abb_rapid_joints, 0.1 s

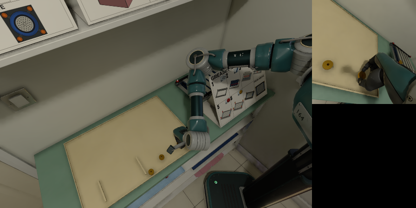R joints 69 28 -112 106 -134 100 -25, 435 -109 897, 0 0 -100, 41 -91 0, 11, tips 15 28 124, 15 64 125, 7 45 63, -10 42 56, -22 41 51. Torso joints 843. Base. Camera 479 274 1649, 8 -65 -76, -100 -5 -7
MoveAbsJ [69.4,27.9,-111.7,106.2,-134.5,100.5,-24.7], vmax, fine, tool0;
g_MoveTo 10.9;
Set_thumb [15.2,28.2,124.1];
Set_index [15.1,63.7,125.2];
Set_middle [6.8,44.5,62.8];
Set_ring [-10.2,41.8,56.3];
Set_little [-21.5,41.0,51.2];
Set_torso [842.7];
Set_base [0.0,0.0,0.0];

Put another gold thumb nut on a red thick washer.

MoveAbsJ [70.3,28.7,-111.4,107.3,-133.9,101.0,-25.0], vmax, fine, tool0;
g_MoveTo 0.0;
Set_thumb [16.1,38.9,121.3];
Set_index [16.8,53.4,122.2];
Set_middle [6.8,44.6,62.7];
Set_ring [-10.0,41.7,56.3];
Set_little [-21.1,41.0,51.1];
